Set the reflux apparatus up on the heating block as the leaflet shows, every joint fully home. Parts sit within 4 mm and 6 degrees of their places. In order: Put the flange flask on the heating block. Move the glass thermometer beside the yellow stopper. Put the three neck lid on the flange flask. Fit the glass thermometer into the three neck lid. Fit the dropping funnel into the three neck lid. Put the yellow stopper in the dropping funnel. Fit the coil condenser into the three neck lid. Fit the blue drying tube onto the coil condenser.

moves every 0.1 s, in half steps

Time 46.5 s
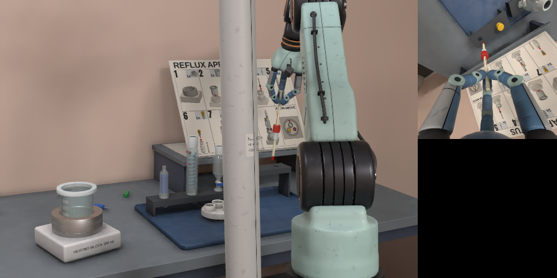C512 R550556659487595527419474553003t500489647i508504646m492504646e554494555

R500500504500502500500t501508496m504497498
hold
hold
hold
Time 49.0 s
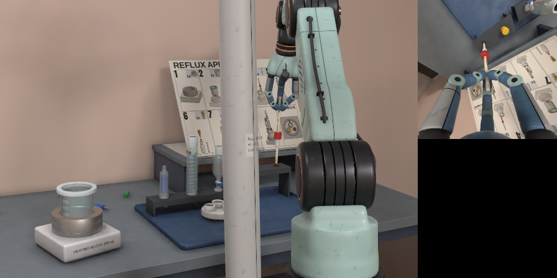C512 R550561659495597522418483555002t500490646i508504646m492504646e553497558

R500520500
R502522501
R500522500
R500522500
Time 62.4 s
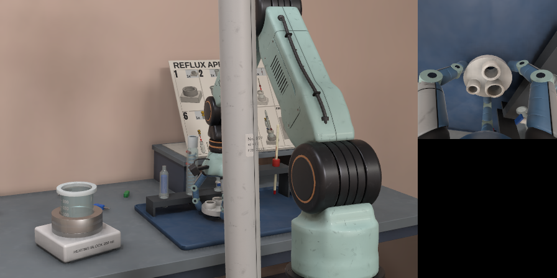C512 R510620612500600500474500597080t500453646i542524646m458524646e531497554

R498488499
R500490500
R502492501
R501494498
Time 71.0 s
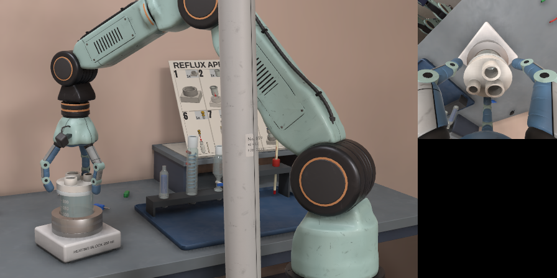C512 R432591560500600500418500557101t500441646i550529646m450529647e503494525

hold
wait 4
R500496500
R500486500
R500476500
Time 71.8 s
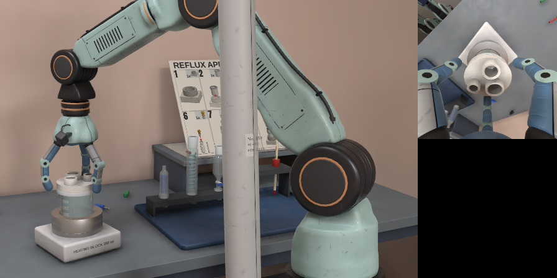C512 R432590560500600500418500557102t500441646i551529646m449530646e504494525

R500466500
R504460502
R513460506500502500500
R522464515500506500500t500509500i494497500m505497500
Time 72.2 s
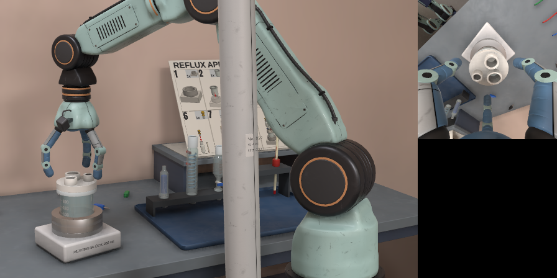C512 R433582561500600500418500557102t500441646i551529646m449530646e507491524

R537468524500512500500t500515500i489494500m511494500
R551474533500516500500t500512500i489494500m511494500
R566478542500520500500i490494500m510494500
R578482550498524499500t500511500i490494500m510494500
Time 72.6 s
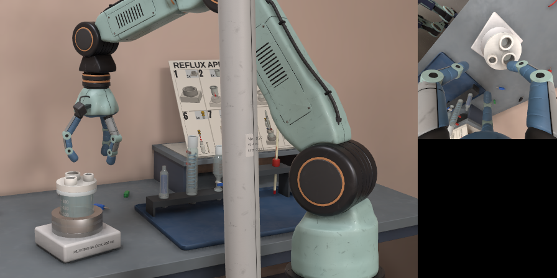C512 R444576568499600500425499566076t500455647i540523646m460524646e515486525

R581486553498524499500t500511500i490494500m510494500
R581486553501524498500t500512500i490494500m510494500
R581484553501526498500t500512500i490494500m510494500
R583482554501526498500t500512500i490494500m510494500
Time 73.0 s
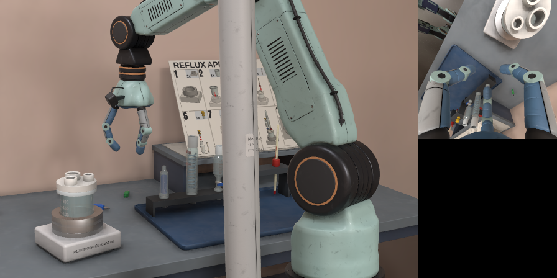C512 R462573579499600499439500579048t500469647i528516647m471517647e524482526

R583482554501526498500t500502499i498499499m502499499
R581484553501524498500t500506498i491495497m509495497
R578488556501524498500t500502500i498499500m502499500
R577492558501526498500t500508498i491495497m509495497
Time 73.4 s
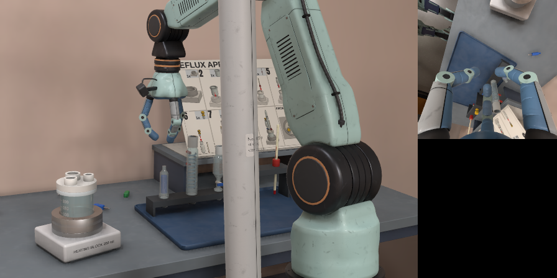C512 R480569591499600500455500589031t500477645i520512645m479512645e532480527

R576496560501526498500t500511496i487493495m513493495
R576496564500524500500t500500501i500500501m500500501
R576498564500524500500t500502500i497498500m503498500
R576500564501526498500t500493503i507504504m493504504
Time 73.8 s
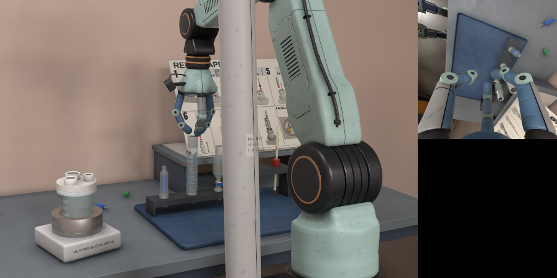C512 R496568605499600499473500596020t500482645i515509644m485509644e536481531

R576500564501526498500
R576500564501524498500
R577498567501524498500
R575498566501524498500
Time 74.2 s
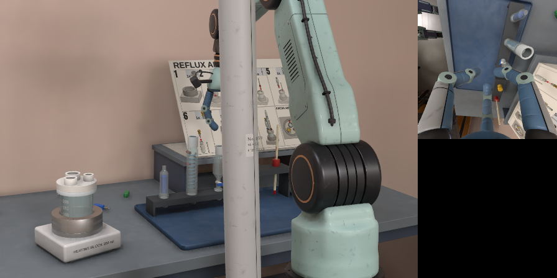C512 R513568619499600499492501600029t500477646i519511647m480512647e539484539

R574498563501526498500
R577498562503526499500
R577498562503524499500
R574500563500524500500
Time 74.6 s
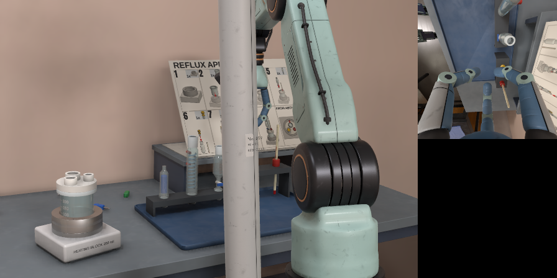C512 R528568631499600500508500600030t500477646i519511647m480512647e544490548

R566502562500522500500
R560504561501520498500
R549504556501514498500
R540508552501510498500
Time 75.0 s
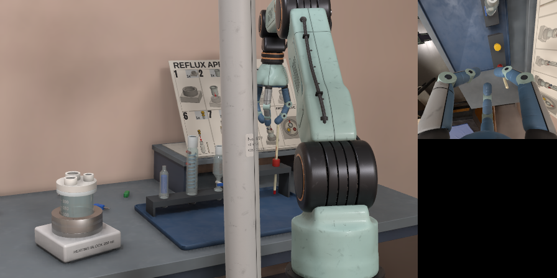C512 R543568646500600499525501597030t500477646i519511647m480512647e549499560

R530510549503506499500
R520514547
R515516538
R512520532500500500500
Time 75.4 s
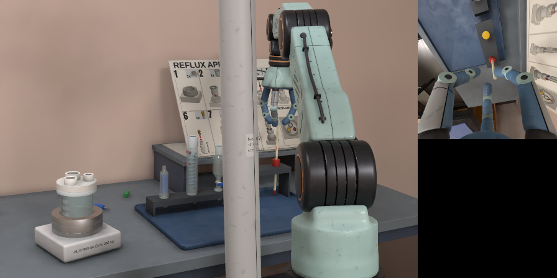C512 R549571656500600500527500596030t500477646i519511647m480512647e551510569

R507522523
R503524517
R501526507
R501532503
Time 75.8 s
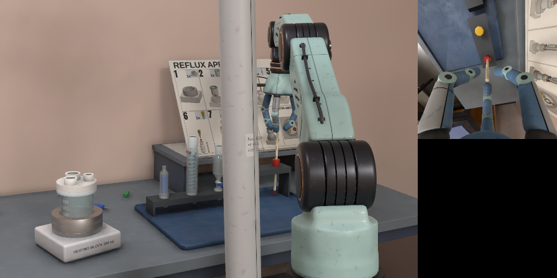C512 R550576659500600500528501596030t500477646i519511647m480512647e552515573

R500532500
R500532500t500504500i497498500m503498500
R500530500t500504499i495497498m505497498
R500530500t500503500i497498500m503498500
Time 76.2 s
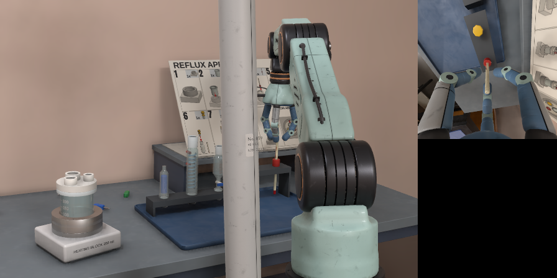C512 R550583659500600500528500596024t500480646i517510646m482510646e552516573

R500530500t500504499i494496498m506496498
R499528502t500499501i501501501m499501501
R498524499t500500501i501501501m499501501
R498520499m498501501
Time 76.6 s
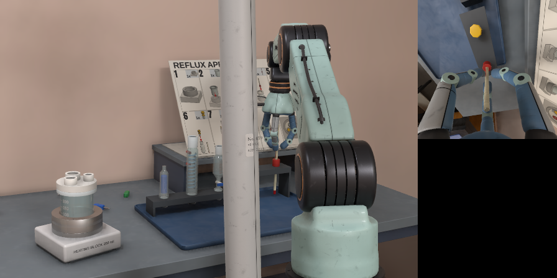C512 R550589660500600500528500596021t500481647i515509646m484509646e551516573

R500514500
R500508500
R500504500
hold
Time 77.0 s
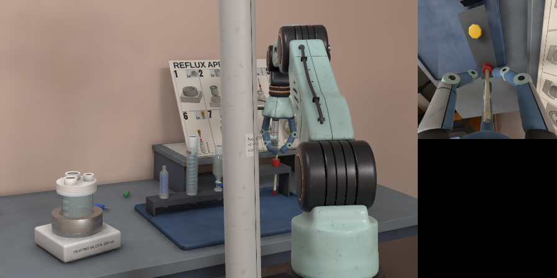C512 R549591659500600500528500596021t500481647i516510647m484509647e551517573

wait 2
Rt500506500i496497500m504498500
hold
Rt500506500i495497500m504498500
Rt500506500i495497500m504497500
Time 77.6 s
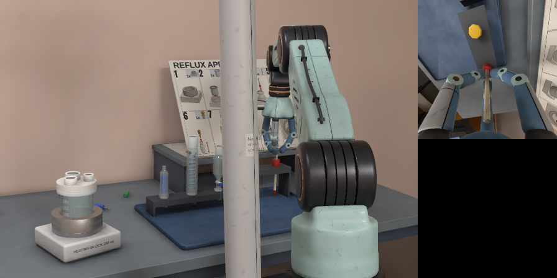C512 R549591659500600500528500596012t500487647i512507647m487508647e551517573

Rt500506500i495497500m504497500
Rt500506500i495497500m504497500
Ri495497500m505497500
Rt500504497i495497497m504498497
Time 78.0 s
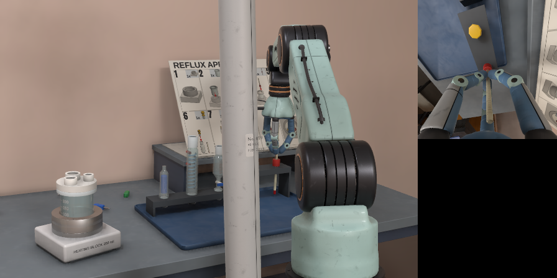C512 R549591659500600500528500596004t500492648i509505648m490506648e551517573

Rt500507495i491495493m509495494
Rt500511493i487493490m513493491
hold
Rt500509495
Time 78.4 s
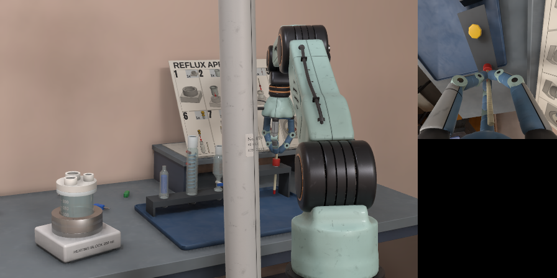C512 R550591659500600500528500596001t500493646i508504646m491505646e551517573

Ri488494493
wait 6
R500498500
R501496498
R501494498
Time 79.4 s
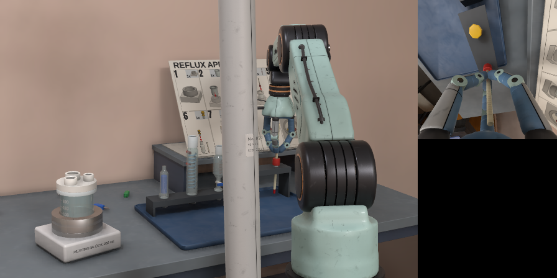C512 R550591659500600500528500596001t500493646i508504646m491505646e551516573

R501492498
R500490500
R500490500
R500490500i487495493m513493492
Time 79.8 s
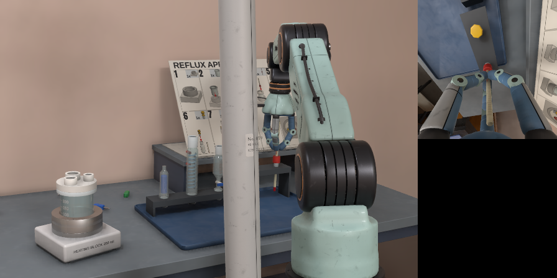C512 R550589659500600500528500596001t500493646i508504646m491505646e551516573

R500490500
R500490500
R500490500
R500490500
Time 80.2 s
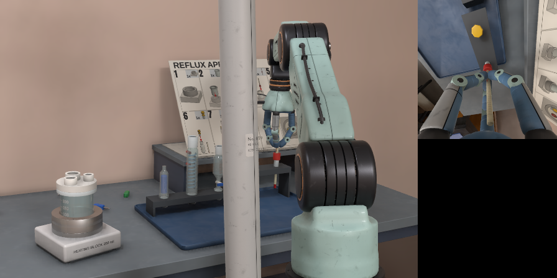C512 R550587659500600500527500596001t500493646i508504646m491505646e551516573

R500490500
R500492500
hold
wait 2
R500498500
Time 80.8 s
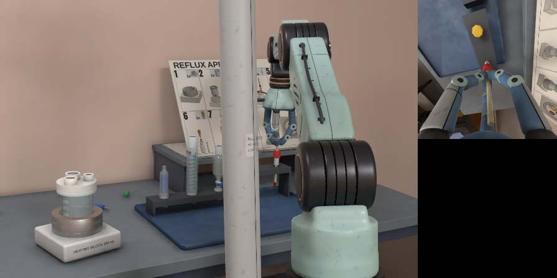C512 R550586659500600500528500596001t500493646i508504646m491505646e552515573

R500494500
R500490500
R500484500
R501480503
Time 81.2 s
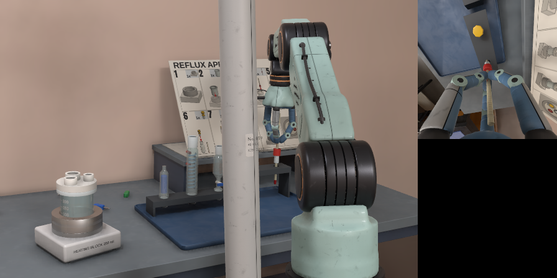C512 R550583659500600500527500596001t500493646i508504646m491505646e552515572

R501476503
R500474500
R500470500
R500468500
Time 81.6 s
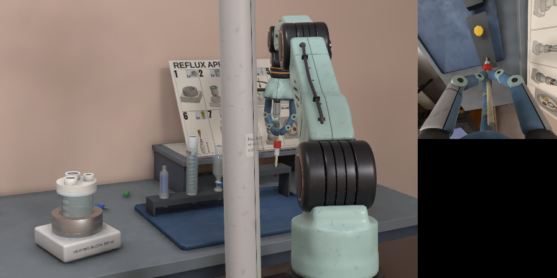C512 R550578659500600500527500596001t500493646i508504646m491505646e552515573

R500468500
R500470496
R498470490500496500500t500508496
R496468480500492500500
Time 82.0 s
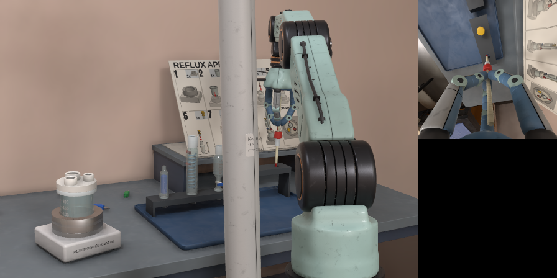C512 R550571659500600500526500596001t500493646i508504646m491505646e552514572

R494468471500488500500
R490466460500484500500
R483466450500478500500
R475468440498474499500
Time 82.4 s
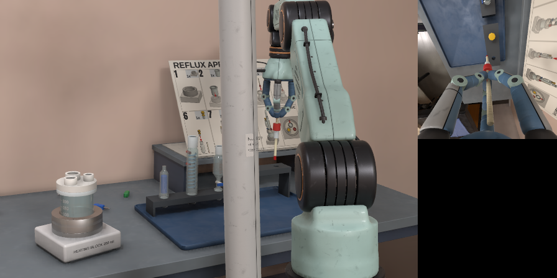C512 R547564650500600501514500599001t500493646i508504646m491505646e550502563

R468472436498474499500
R461476438500474500500
R453480440499474502500
R445482443497476501500
